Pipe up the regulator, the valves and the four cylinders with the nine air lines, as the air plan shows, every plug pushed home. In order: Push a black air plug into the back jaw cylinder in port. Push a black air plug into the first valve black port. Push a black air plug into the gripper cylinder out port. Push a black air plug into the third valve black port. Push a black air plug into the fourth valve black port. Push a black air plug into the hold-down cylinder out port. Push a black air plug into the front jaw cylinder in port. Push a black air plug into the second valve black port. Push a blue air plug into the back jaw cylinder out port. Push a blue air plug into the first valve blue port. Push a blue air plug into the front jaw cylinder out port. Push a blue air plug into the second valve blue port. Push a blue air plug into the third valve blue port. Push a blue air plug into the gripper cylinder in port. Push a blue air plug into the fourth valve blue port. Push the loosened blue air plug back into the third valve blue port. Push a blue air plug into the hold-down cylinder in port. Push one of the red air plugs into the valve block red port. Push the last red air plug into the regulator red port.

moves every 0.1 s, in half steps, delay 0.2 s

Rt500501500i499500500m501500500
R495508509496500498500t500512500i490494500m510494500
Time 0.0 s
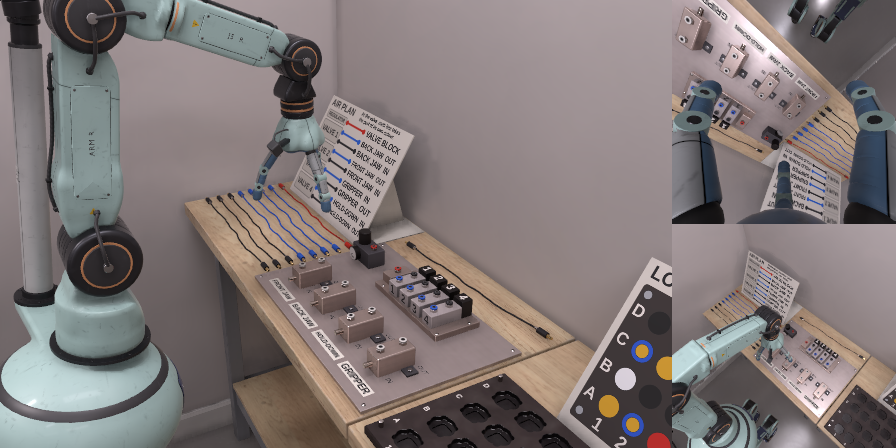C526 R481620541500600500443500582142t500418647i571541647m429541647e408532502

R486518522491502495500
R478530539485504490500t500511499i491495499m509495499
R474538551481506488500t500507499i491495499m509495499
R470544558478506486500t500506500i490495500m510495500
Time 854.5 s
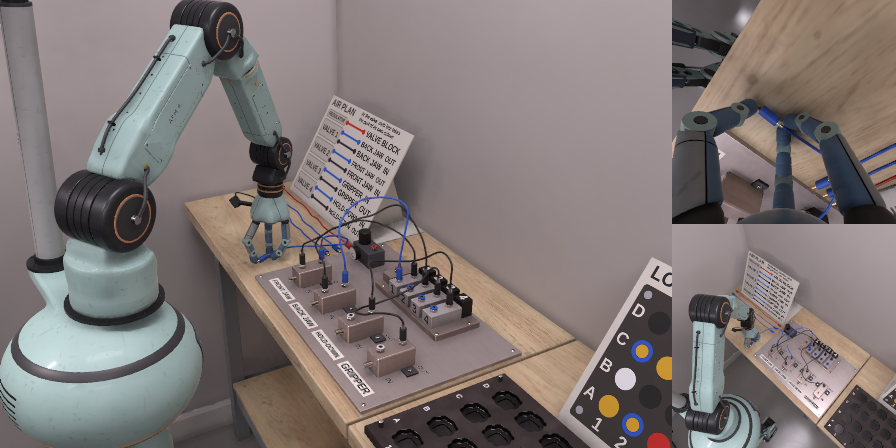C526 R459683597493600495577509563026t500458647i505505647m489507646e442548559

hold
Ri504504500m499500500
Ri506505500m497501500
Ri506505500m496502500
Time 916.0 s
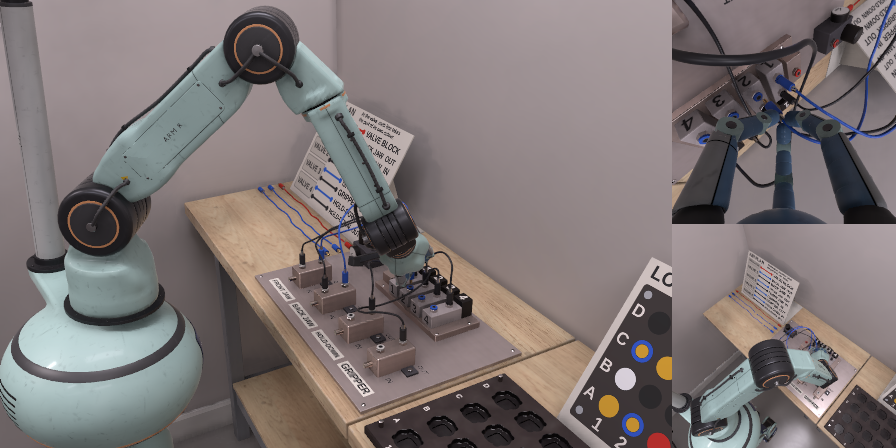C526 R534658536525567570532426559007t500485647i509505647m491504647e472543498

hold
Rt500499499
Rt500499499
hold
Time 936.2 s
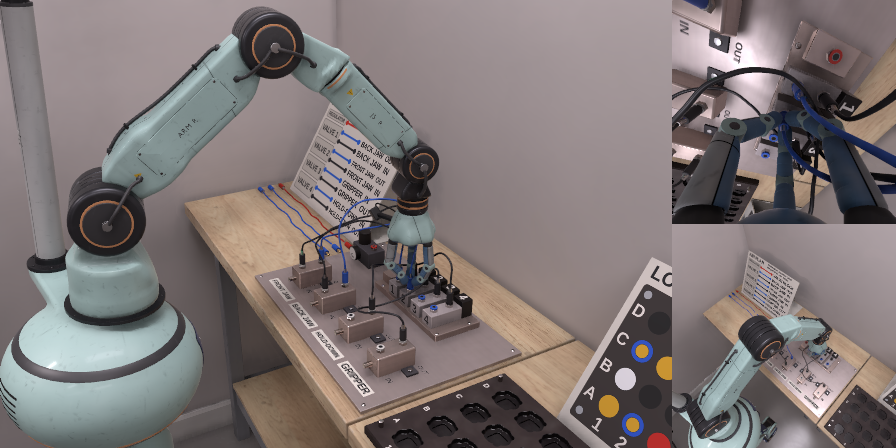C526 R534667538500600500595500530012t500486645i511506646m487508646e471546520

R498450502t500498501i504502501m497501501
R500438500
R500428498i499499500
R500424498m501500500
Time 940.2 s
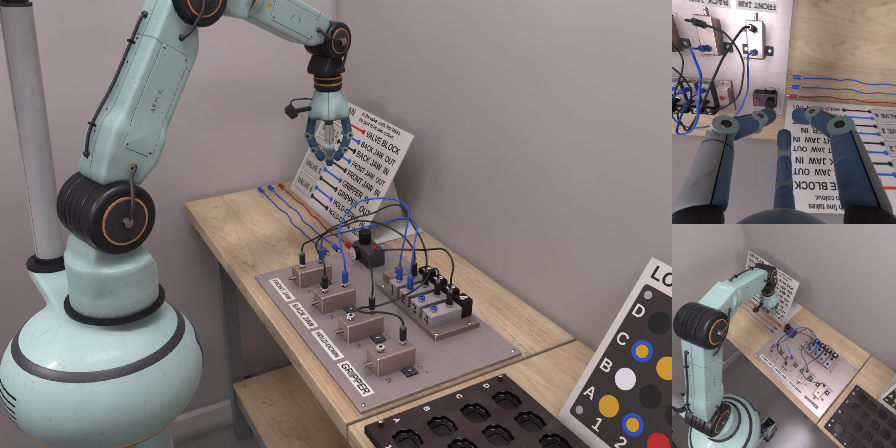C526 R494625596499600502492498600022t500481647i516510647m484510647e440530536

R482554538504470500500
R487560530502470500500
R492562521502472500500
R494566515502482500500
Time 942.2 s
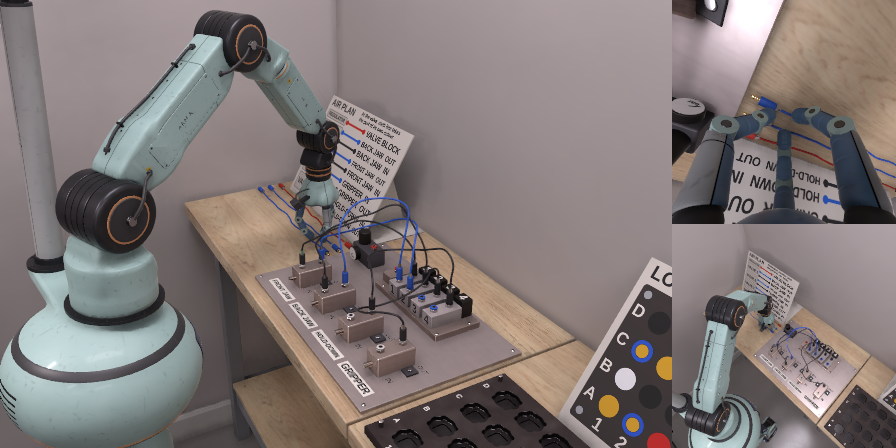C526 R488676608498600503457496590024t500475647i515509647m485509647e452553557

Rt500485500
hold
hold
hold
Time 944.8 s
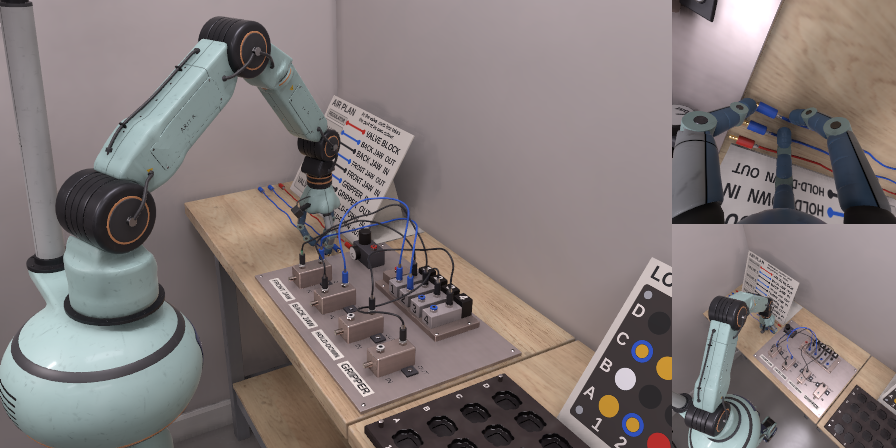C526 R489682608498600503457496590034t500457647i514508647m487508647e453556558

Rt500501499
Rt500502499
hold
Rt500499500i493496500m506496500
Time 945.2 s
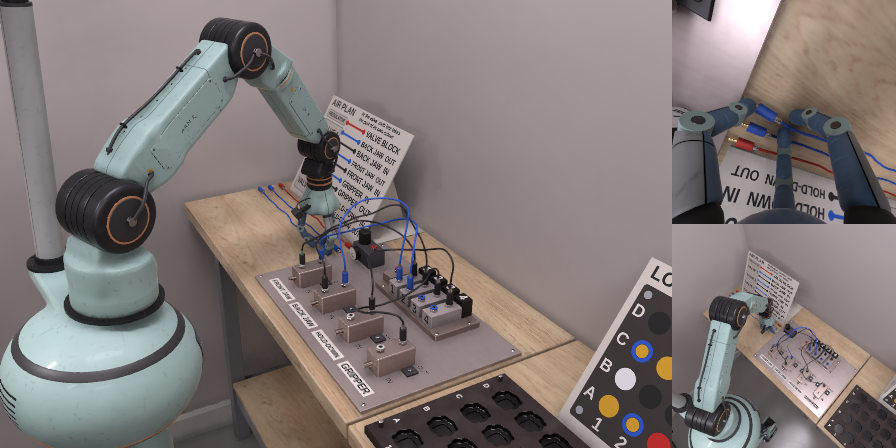C526 R489682608498600503457496590033t500457646i514508647m487508647e454556559

Rt500501501
Rt500500502
Rt500501502
Rt500501502
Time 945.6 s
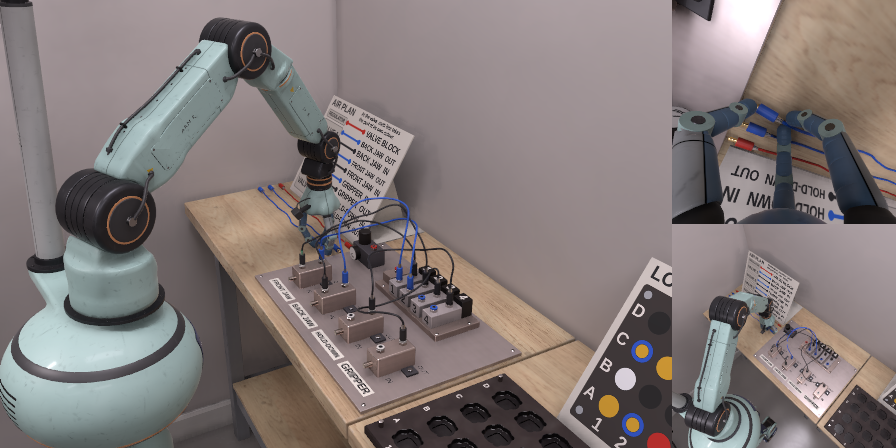C526 R489682608498600503457496590026t500457647i509505647m491505647e454556559

Rt500500501m502499499
hold
R500504500502500500500t500499498
Rt500499497
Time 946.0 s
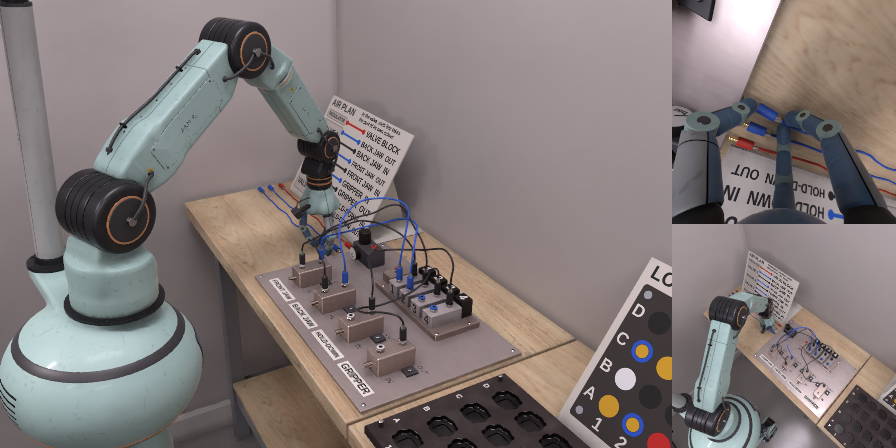C526 R489682608498600503457496590026t500457648i508505647m491505648e453556559

Rt500499496
R500502500500500500500t500500496
Rt500501498
Rt500501501
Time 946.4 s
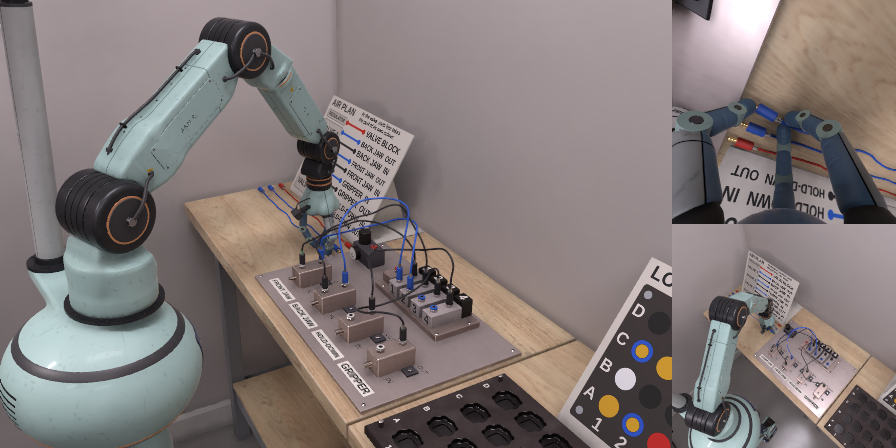C526 R489682608498600504457496590026t500456644i508505647m491505648e454556559

Rt500500503
Rt500500503
Rt500501504
Rt500503504
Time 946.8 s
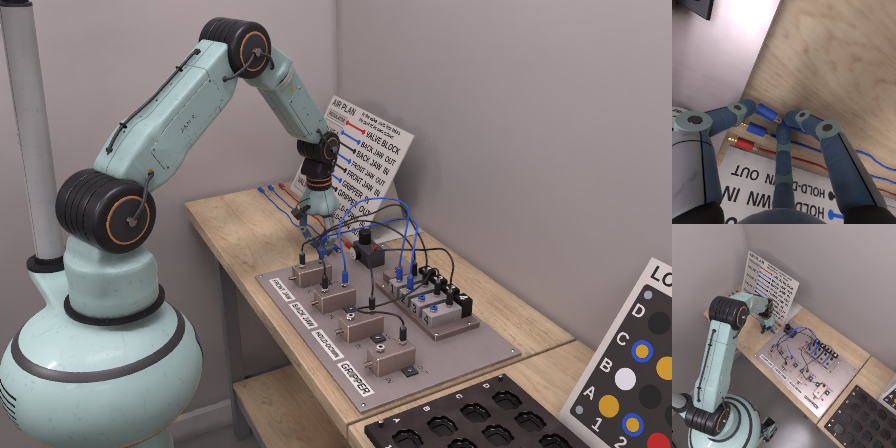C526 R489682608498600504457496590026t500456646i508504647m491505647e453556559

R500500500t500504503
R498496500t500504501
R498492500t500503498
R496484500t500500496
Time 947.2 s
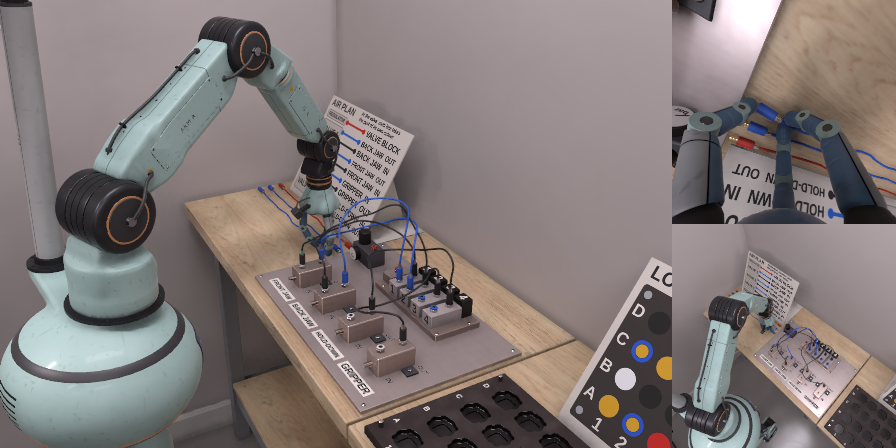C526 R489681608499600503457496590025t500458650i508505647m491505647e453556558

R496476500t500493495
R496474500t500496497
R498474500t500499500
R498474500
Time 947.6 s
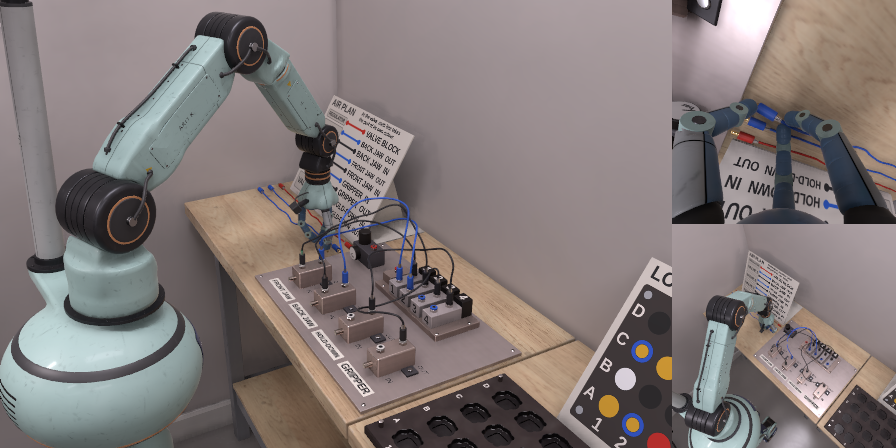C526 R488676608499600504457496590027t500455645i508504647m491505647e452553557

R498476502
R498480500t500501501
R498486500
R498492500
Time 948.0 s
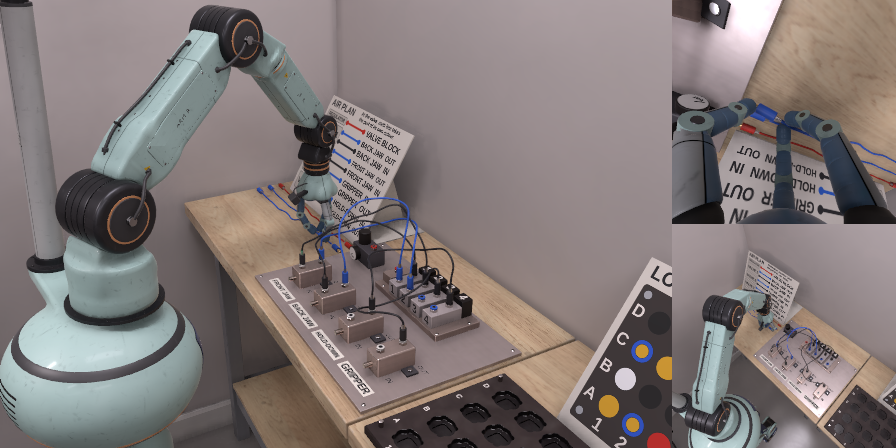C526 R488672608499600504457496590026t500457646i508504647m491505647e450550555

hold
hold
Rt500507500
Rt500514501
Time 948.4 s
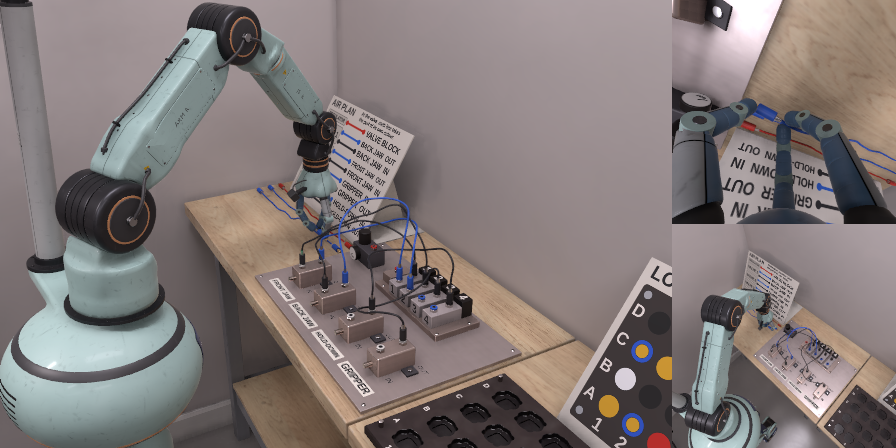C526 R487671608498600504457496590026t500457647i508504647m491505647e450549555

Rt500514501
Rt500514500
Rt500511499
hold
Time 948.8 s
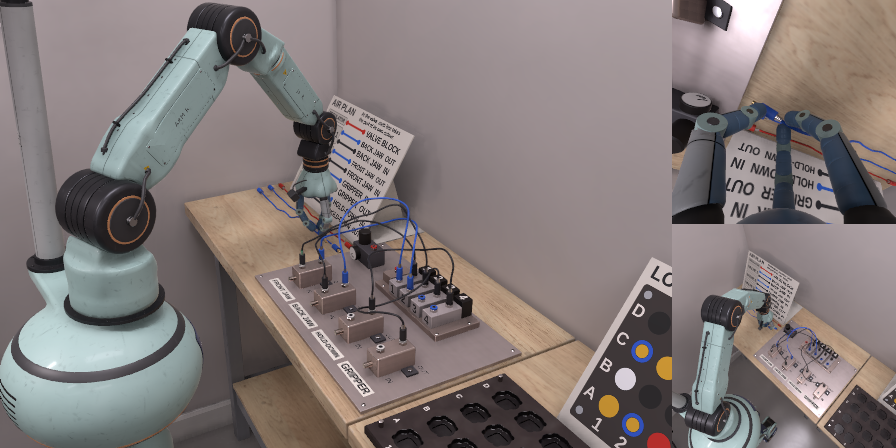C526 R487671608498600504457496590016t500472647i508504647m491505647e450549555

hold
hold
hold
Rt500506500
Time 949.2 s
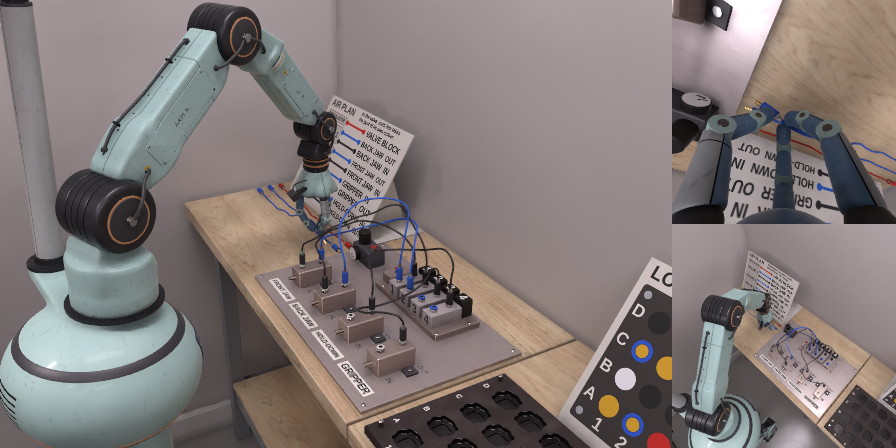C526 R487671608498600504457496590011t500479646i508504647m491505647e450549555

hold
hold
hold
hold
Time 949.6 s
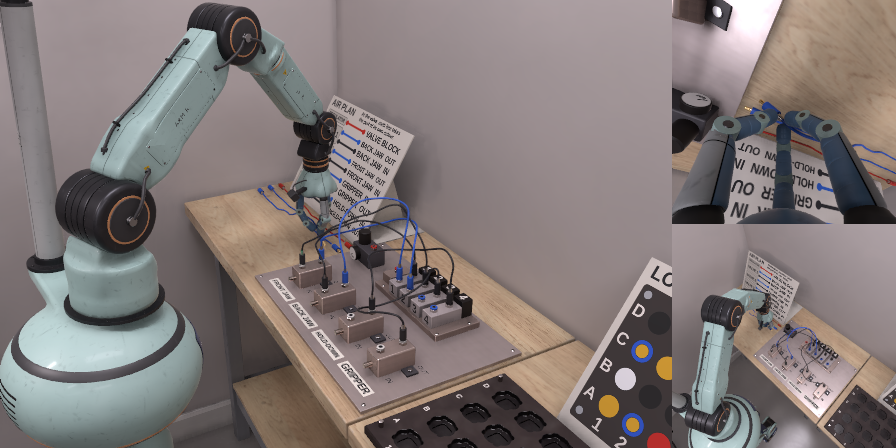C526 R487671608498600504457496590007t500484647i508504647m491505647e450549555

hold
hold
hold
hold
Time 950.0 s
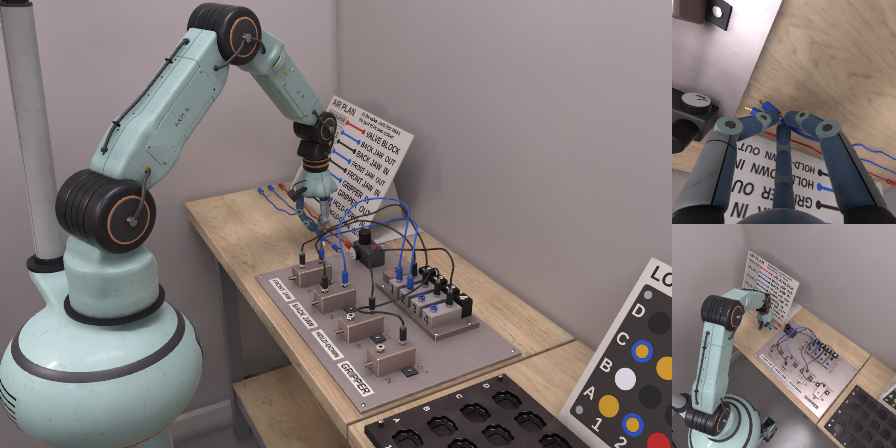C526 R487671608498600504457496590007t500485646i508504647m491505647e450549555

R498492498498502500500
R493482495498502498500
R487470493496504498500
R485464492496504498500
R485462494494504499500
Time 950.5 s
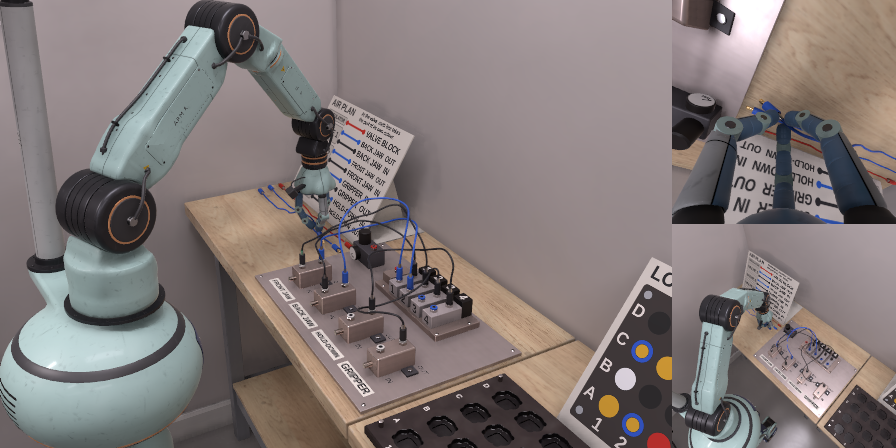C526 R486666607499600501459498591007t500485646i508504647m491505647e448547554

R483462494494504499500
R483464494494504499500
R485464492494504499500
R485462490494506499500
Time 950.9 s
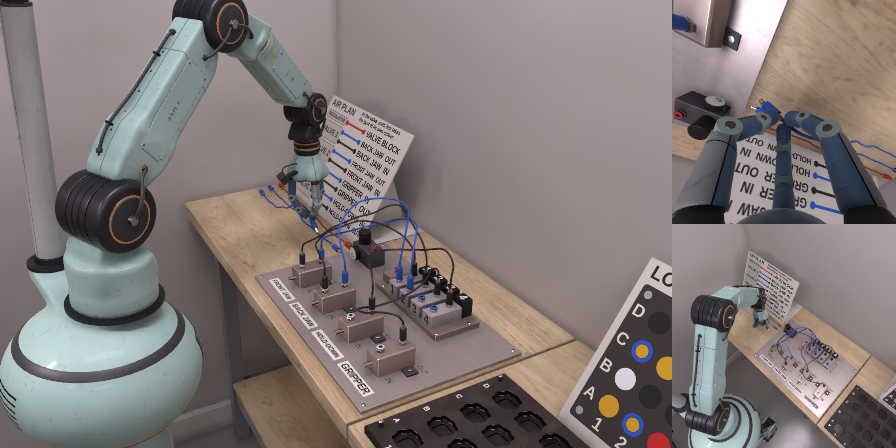C526 R483659605501600498461502592007t500485646i508504647m491505647e444542551

R485460490494506499500
R485462490494504499500
R485464490494504499500
R483466488494504499500
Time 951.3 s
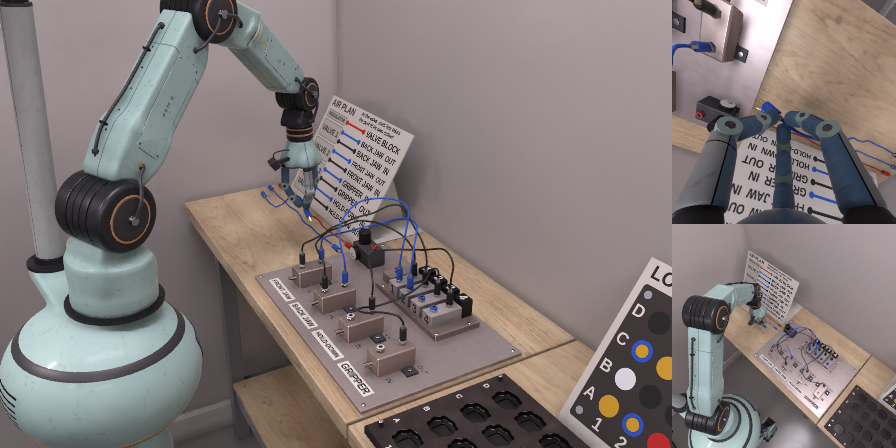C526 R479650603502600493466507594007t500485646i508504647m491505647e440537548

R481464488496504498500
R481464488494504499500
R483464490494504499500
R483464490494504499500
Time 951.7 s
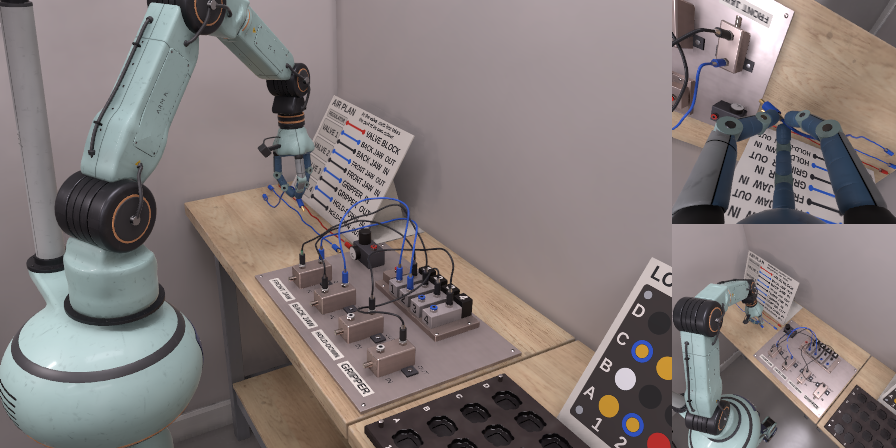C526 R475642600503599489469511594007t500485646i508504647m491505647e436533545

R483464488496504498500
R483464488496504498500
R481464488496504498500
R481464488496504500500
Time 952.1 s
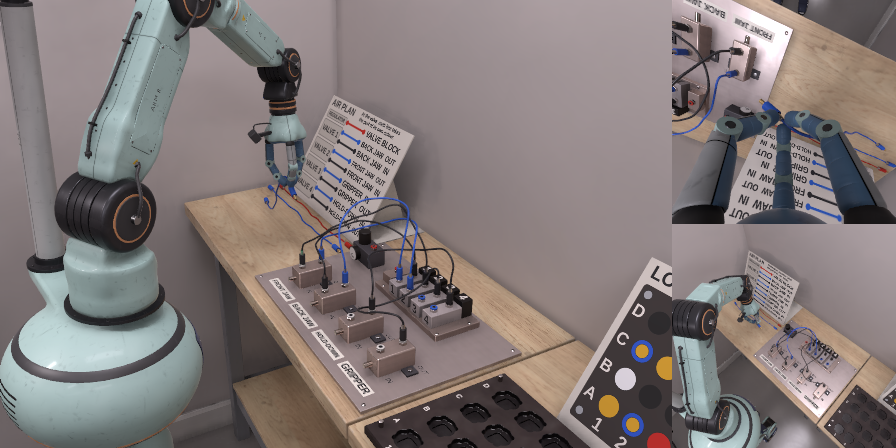C526 R472635598504599486471514595007t500485646i508504647m491505647e432529541

R482466486496504500500
R482466486496504500500
R482466486496504500500
R482464486496502498500
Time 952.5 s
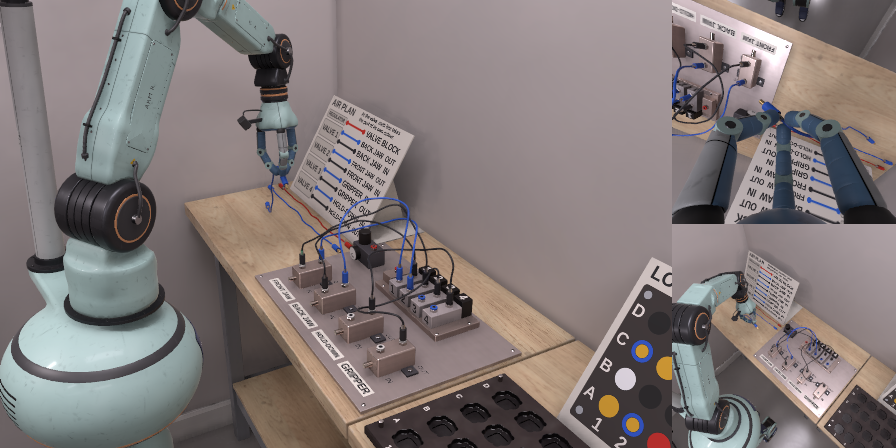C526 R467628594504599484474517595007t500485646i508504647m491505647e428526537

R482466486496502498500
R482466486496504500500
R482466484496504500500
R482466484496504498500
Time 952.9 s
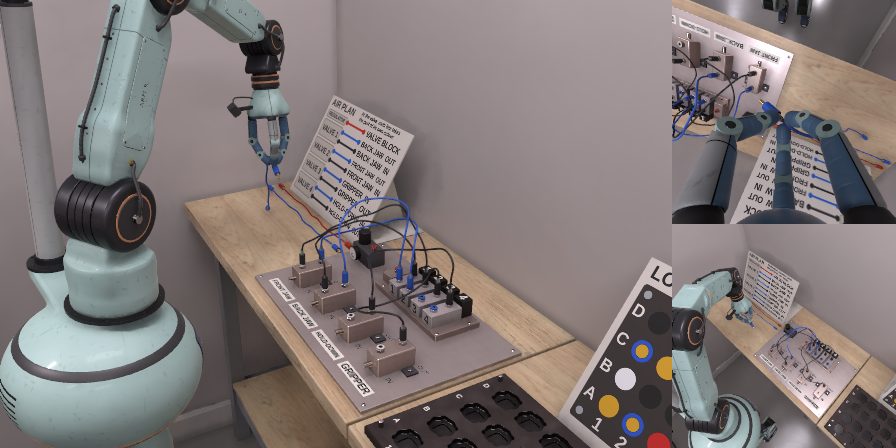C526 R464620591504598481476519595007t500485646i508504647m491505647e425523532

R482466484
R480468486496504500500
R480470484496504500500
R482468482496504500500
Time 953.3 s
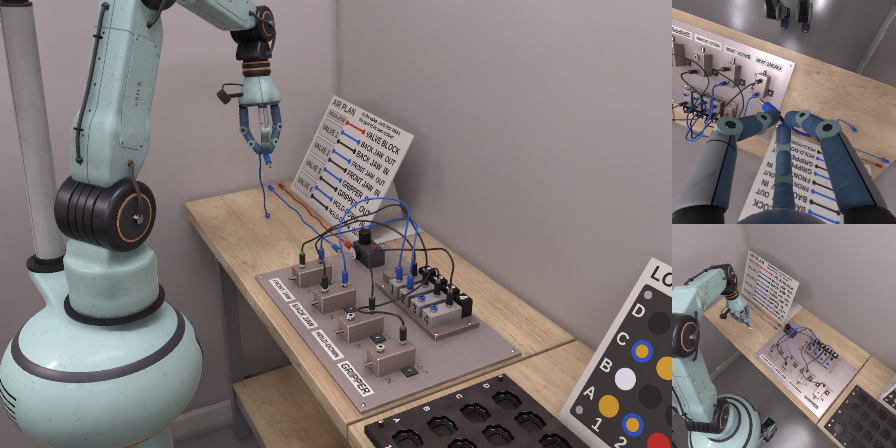C526 R459612587504598478480522595007t500485646i508504647m491505647e422521528

R482468480494504499500
R483470478
R487474475496498500500
R493478471498496500500
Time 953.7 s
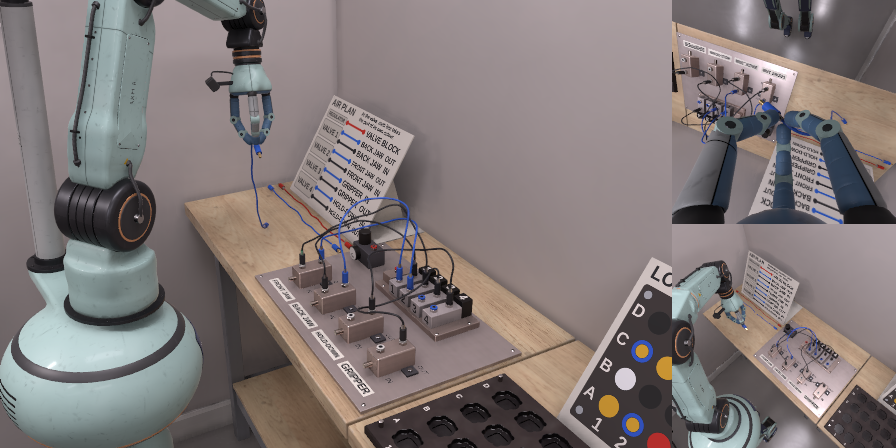C526 R455605583505597475482525595007t500485646i508504647m491505647e419519523

R500480468500494500500
R506484463500494500500
R510486463500494500500
R512490460498496500500
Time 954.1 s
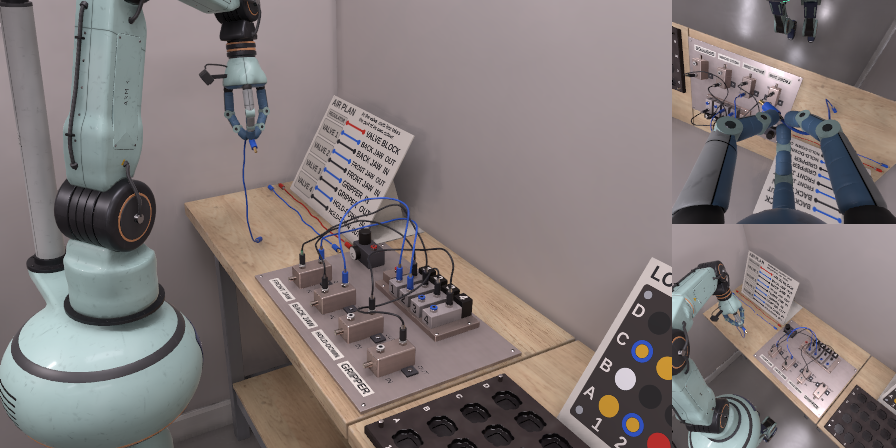C526 R455601576506597476478525594007t500485646i508504647m491505647e416517516

R512492460498496500500
R514492462500496500500
R516492462500496500500
R516494462498496500500
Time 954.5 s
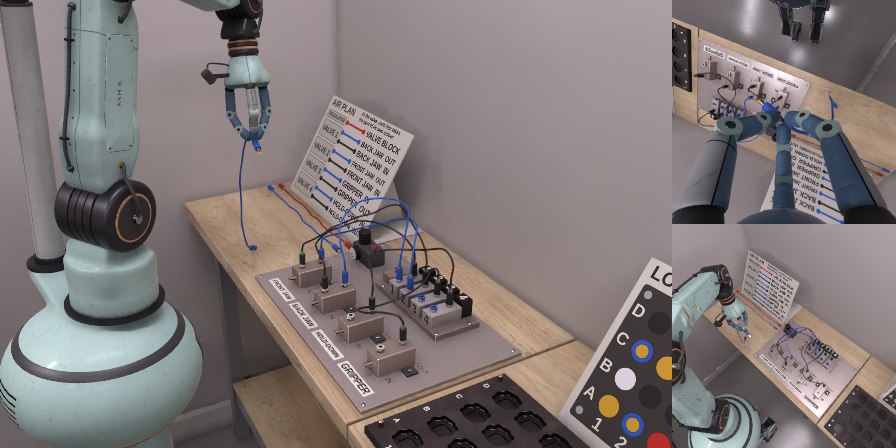C526 R459599567507597476474525593007t500485646i508504647m491505647e414516510

R516494466498496500500
R515496470500496500500
R510498479
R505498489
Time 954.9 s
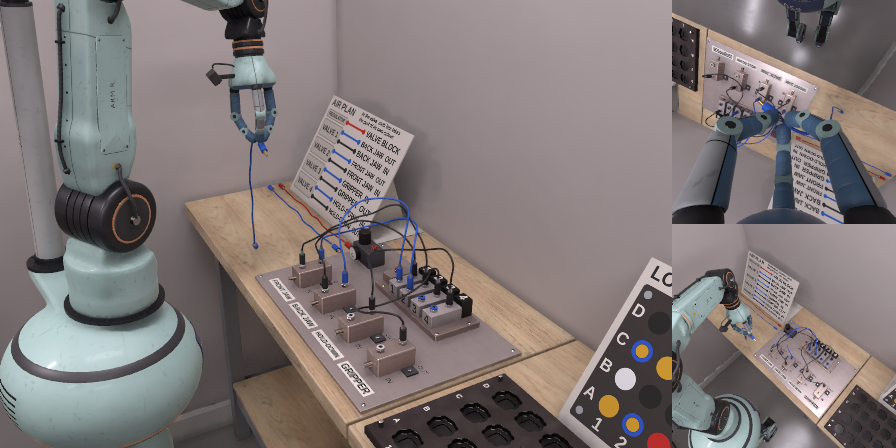C526 R462598561507597476472525593007t500485646i508504647m491505647e412515505

hold
R500500500
hold
hold
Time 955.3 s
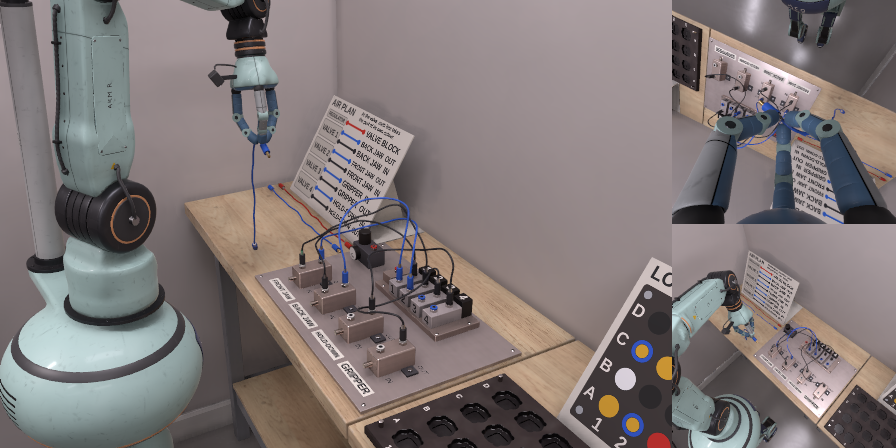C526 R462598559507597476472525592007t500485646i508504647m491505647e411515505

hold
hold
hold
hold
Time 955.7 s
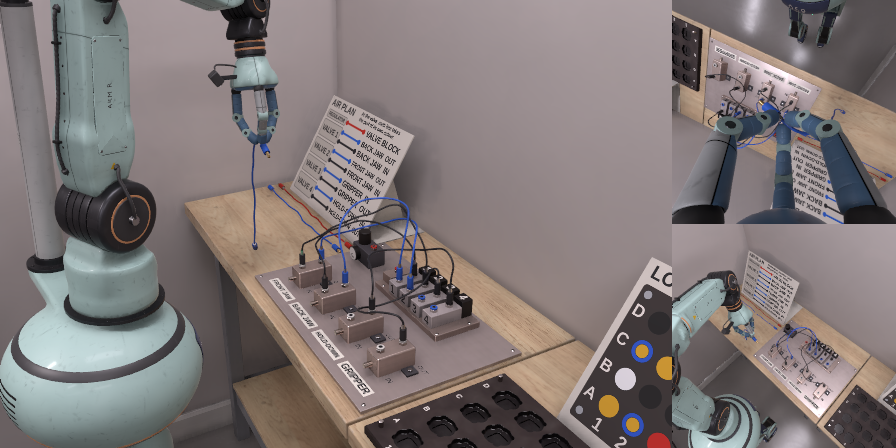C526 R462598559507597476472525592007t500485646i508504647m491505647e411515505

hold
hold
hold
hold
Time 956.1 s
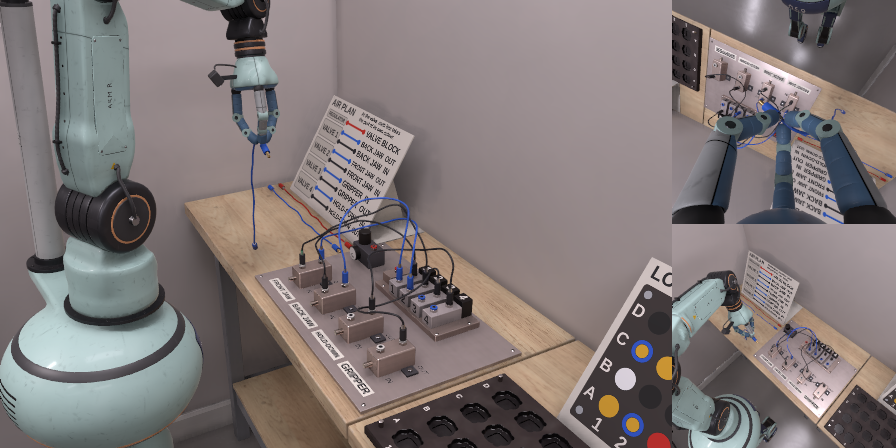C526 R462598559507597476472525592007t500485646i508504647m491505647e411515505

hold
hold
hold
hold
hold
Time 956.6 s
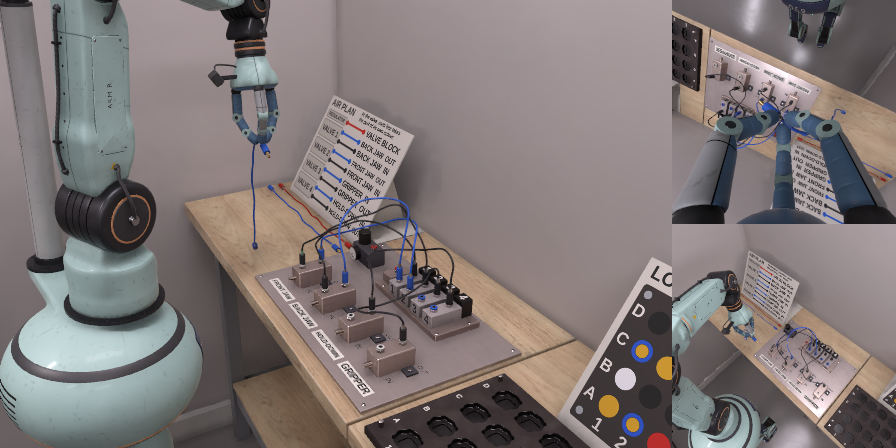C526 R462598559507597476472525592007t500485646i508504647m491505647e411515505

hold
hold
hold
hold
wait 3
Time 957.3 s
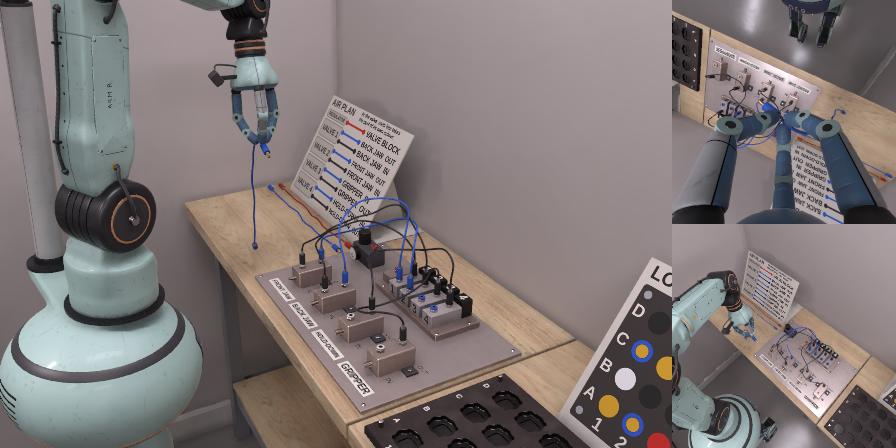C526 R462598559507597476472525592007t500485646i508504647m491505647e411515505

hold
hold
hold
hold
hold
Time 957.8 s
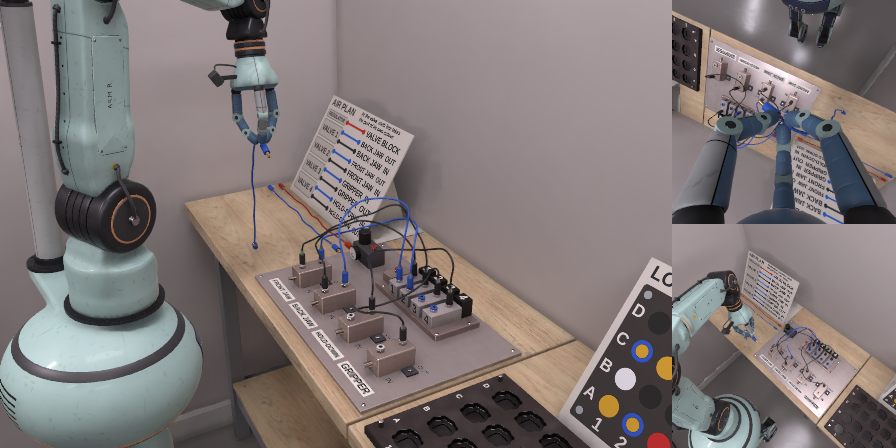C526 R462598559507597476472525592007t500485646i508504647m491505647e411515505

hold
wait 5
R503500492500498500500
R506500483
R511500475500498500500
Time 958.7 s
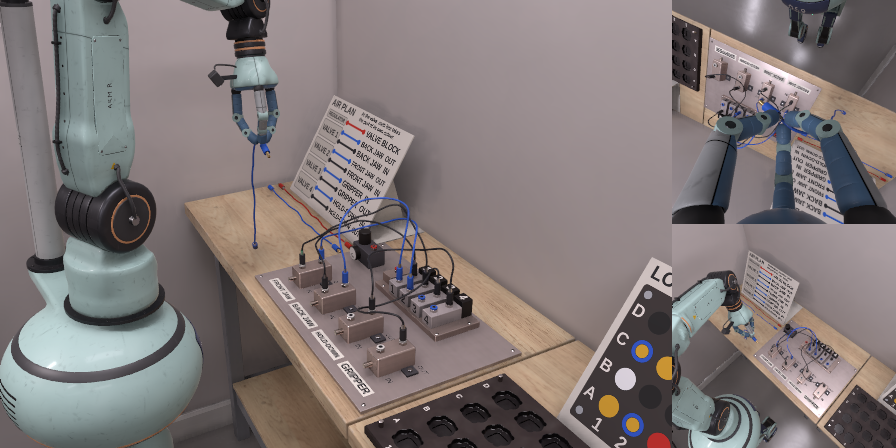C526 R462598559507597476471525592007t500485646i508504647m491505647e411515504

R514500466500496500500
R514500464500496500500
R512500464
R514498464500496498500
